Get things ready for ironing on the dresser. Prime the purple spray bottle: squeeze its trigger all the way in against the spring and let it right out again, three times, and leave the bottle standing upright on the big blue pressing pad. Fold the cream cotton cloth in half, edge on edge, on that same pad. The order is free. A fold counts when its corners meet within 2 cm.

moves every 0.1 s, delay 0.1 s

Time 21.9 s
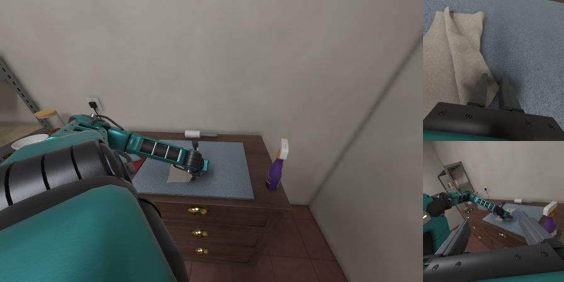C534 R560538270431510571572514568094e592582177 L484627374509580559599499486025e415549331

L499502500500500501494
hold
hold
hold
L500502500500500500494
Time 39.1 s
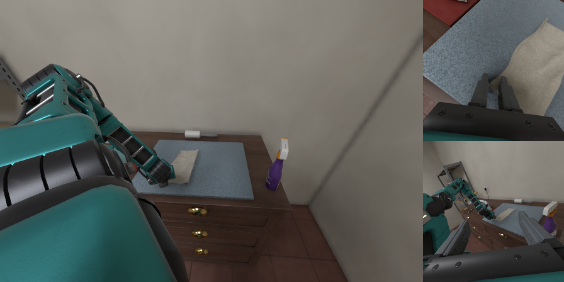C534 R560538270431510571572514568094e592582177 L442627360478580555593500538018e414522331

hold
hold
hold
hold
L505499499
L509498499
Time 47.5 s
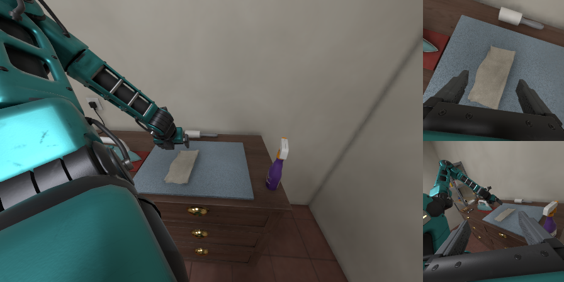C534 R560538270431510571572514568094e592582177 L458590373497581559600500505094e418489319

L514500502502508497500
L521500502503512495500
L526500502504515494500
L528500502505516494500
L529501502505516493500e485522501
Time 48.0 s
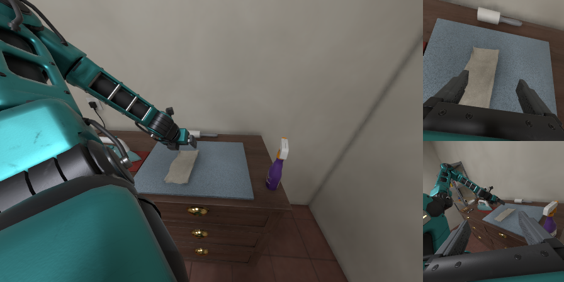C534 R560538270431510571572514568094e592582177 L468590374515577562599493485094e415493319

L529501502505517493500e482527500
L529500501505517493500e483528500
L529499500504517493500e486527500
L529499499504517494500e489526501
L528500498505516494500e491527502
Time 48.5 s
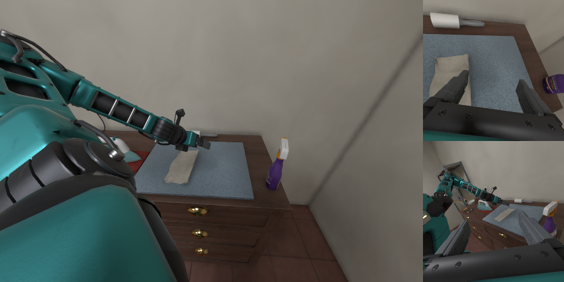C534 R560538270431510571572514568094e592582177 L484590375544568558587484454094e407507319

L528500498505516493500e492528502
L529499497505517493500e495528503
L528499497505517493500e498525505
L528499497505516493500e502523508
L528499497504516494500
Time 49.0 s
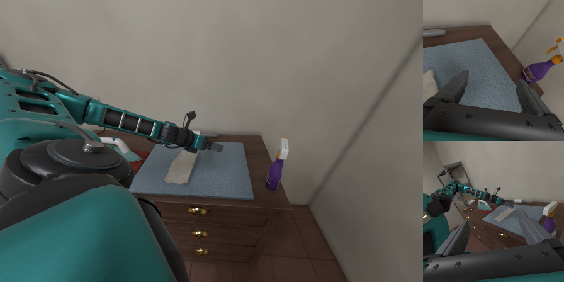C534 R560538270431510571572514568094e592582177 L499591373567557548568480429094e404522321

L527499496504517494500
L526500496505517493500
L527499497505516493500
L526498498504515494500
L519500498503512496500
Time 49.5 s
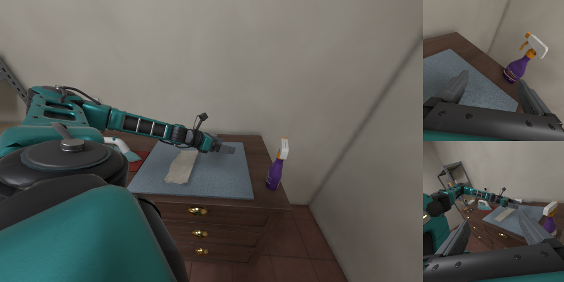C534 R560538270431510571572514568094e592582177 L515590371587543526537480409094e409531328

L512499498502508497500
L509499499502506497500
L508500499501505498500
hold
L501500500
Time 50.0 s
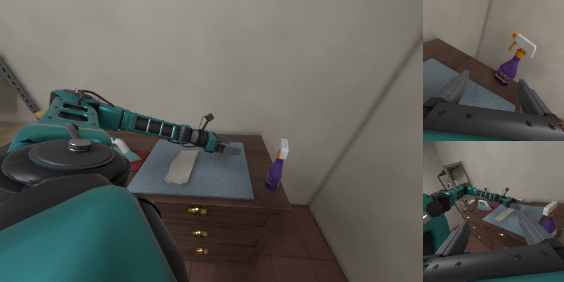C534 R560538270431510571572514568094e592582177 L522590370592537515522482404094e414534332

L500500500500500500500
L500500500
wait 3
L501499501501500500500
L503498504503500500500
L506497507505499500500
L509496509507499500500
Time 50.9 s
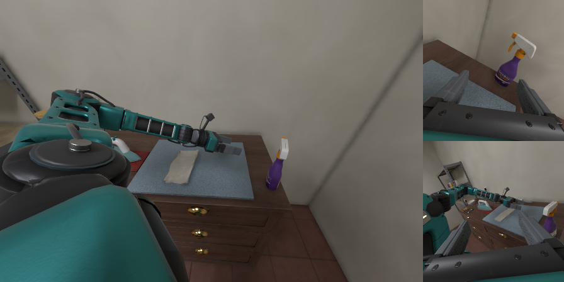C534 R560538270431510571572514568094e592582177 L522589371592537515522484404094e414534332

L511495512509499501500
L513493514511499501500
L515492516513499501500
L516493517514498502500
L517492518514498503500
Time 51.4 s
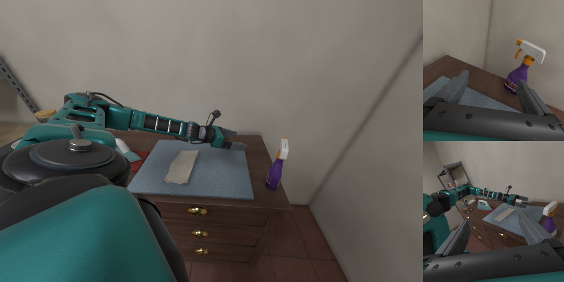C534 R560538270431510571572514568094e592582177 L529586378591534524524503403094e419537335

L518492519515498504500
L518492519515497505500
L518495518515497506500e515515506
L518495517514498507500e515517505
L517500514513499509500e517517505
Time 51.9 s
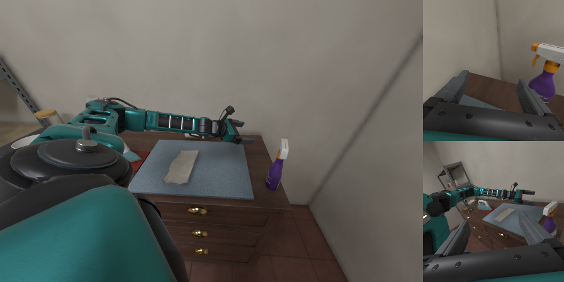C534 R560538270431510571572514568094e592582177 L539582388587533537527532409094e427543339

L516500513512500510500e517517504
L515503510510501511500e517520502
L514507505508503512500e517520501
L513510502507505512500e517519500
L512511499506507512500e517520499
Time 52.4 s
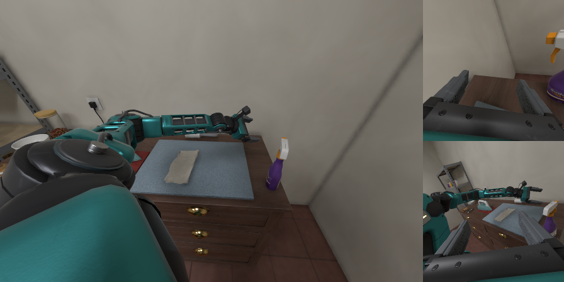C534 R560538270431510571572514568094e592582177 L548584394580541543517554417094e436553341

L511513494504509512500e516521497
L510515490501511510500e516521496
L509516487499513508500e515520495
L506518482494514506500e515522493
L503518477487514503500e513523491
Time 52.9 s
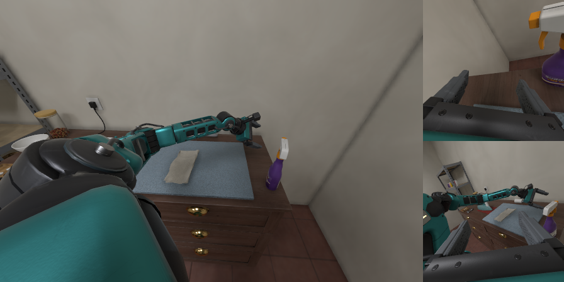C534 R560538270431510571572514568094e592582177 L553591391578554533494559419094e445564339

L500515473481513498500e511522490
L498508473477511494500e508519490
L496502476476509491500e505515490
L494497479477507490500e504513491
L493493481479507489500e503512491
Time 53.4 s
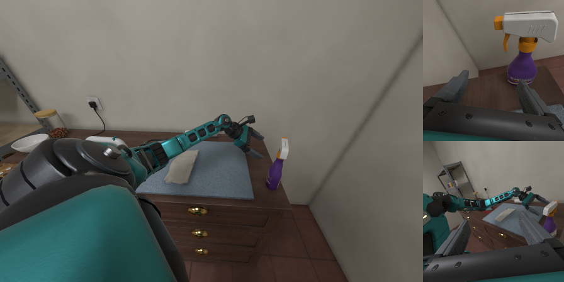C534 R560537270431510571572514568094e592582177 L553598376584553492473528408094e450575334

L493490484482506488500e502511492
L493489488486505488500e501509493
L493489491488505489500e502508494
L493490493490504491500e502507495
L494492495493503493500
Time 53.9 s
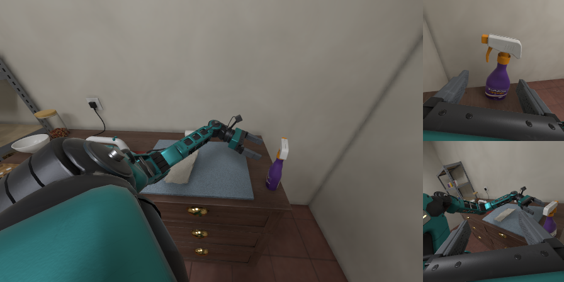C534 R560538270431510571572514568094e592582177 L549592368591528468466505406094e451581330

L496494497496502495500
L498497499497501497500
L499499499
hold
hold
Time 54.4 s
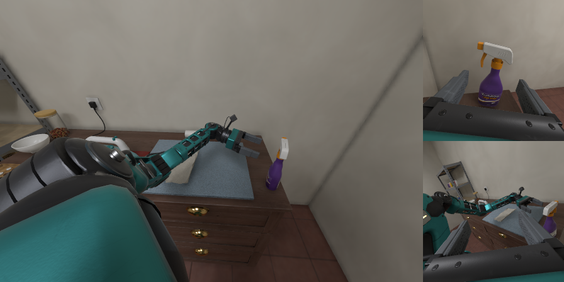C534 R560538270431510571572514568094e592582177 L547590367591517463463500407094e452582328

hold
L508502498501500500497
L517503495501501500492
L526504492
L530505491500501500492
L528505491
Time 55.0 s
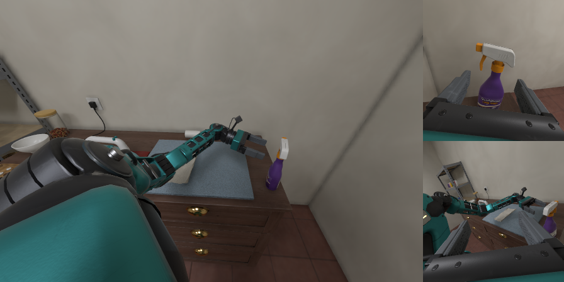C534 R560538270431510571572514568094e592582177 L552590365591518463462500407087e456583329

L524504492
L522504491
L521504491500500500496
L517503493
L512502495
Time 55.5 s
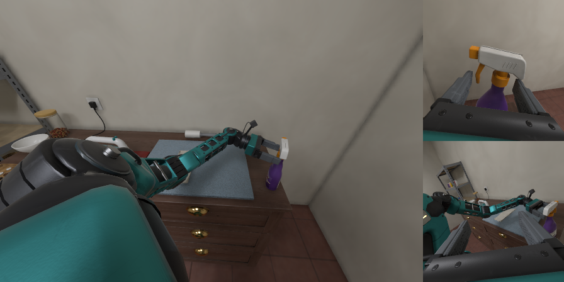C534 R560538270431510571572514568094e592582177 L567593360591517462461500408079e466584328

hold
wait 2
L500500500
L500500500500500500461
hold
hold
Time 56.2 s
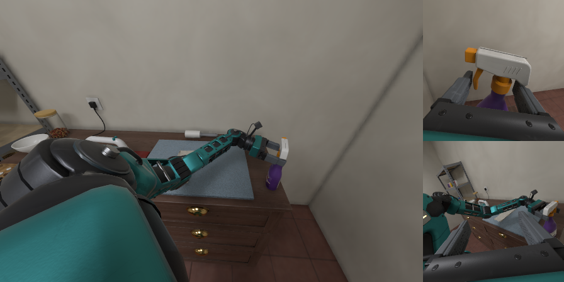C534 R560538270431510571572514568094e592582177 L570594358591517462461500408079e468584327

hold
hold
hold
hold
hold
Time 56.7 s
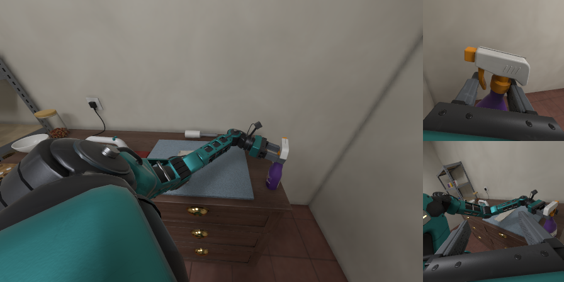C534 R560538270431510571572514568094e592582177 L570594358591517462461500408053e468584327

hold
hold
L501500500501500500525
hold
hold
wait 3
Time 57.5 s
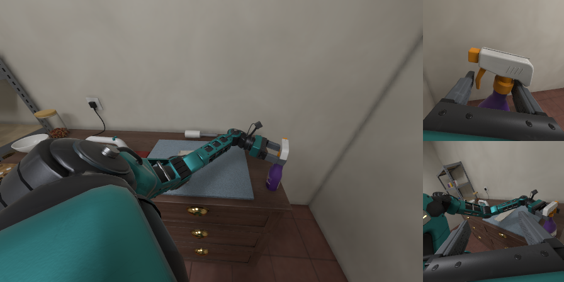C534 R560538270431510571572514568094e592582177 L571594358591518462461500408078e468584327

hold
hold
L500500500500500500463
hold
hold
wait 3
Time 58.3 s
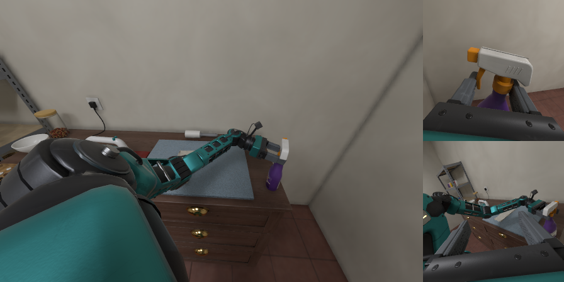C534 R560538270431510571572514568094e592582177 L571594358591518462461500408057e468584327

hold
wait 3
L500500500501500499525
hold
hold
L500501500500500500500
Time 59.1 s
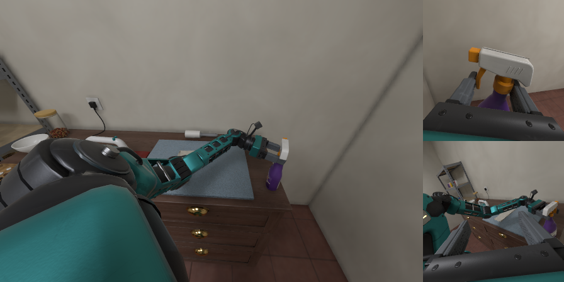C534 R560538270431510571572514568094e592582177 L571594358591517462461501408068e468584327

hold
hold
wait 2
L500500499500500500463
hold
hold
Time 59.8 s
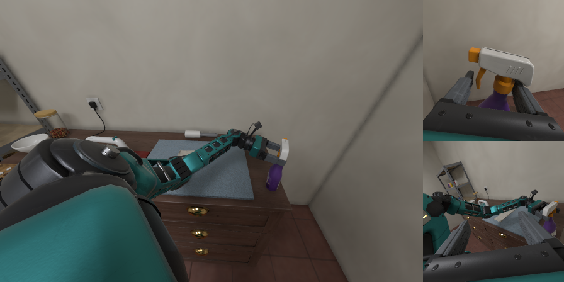C534 R560538270431510571572514568094e592582177 L571594358591517462461500408071e468584327

hold
hold
hold
hold
hold
L500491501
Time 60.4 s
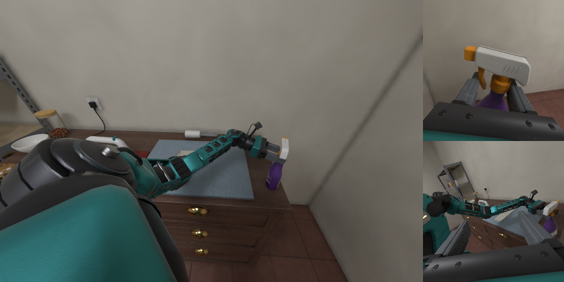C534 R560538270431510571572514568094e592582177 L571594358591517462461500408053e468584327

L498482501
L493473502
L486472502
L474481504
L464492506500501500500
